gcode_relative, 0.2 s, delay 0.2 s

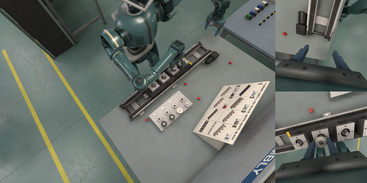R 340 50 1035, 0 0 -100, 0 -100 0, 38. L 320 430 1071, 0 0 -100, -100 0 0, 80. Base. Camera 682 -409 1943, -37 15 -92, 62 77 -13

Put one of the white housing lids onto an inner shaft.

T1 G91 G1 X0.3 Y-0.2 Z-2.0 A0.0 B0.0 C0.0 S25.5
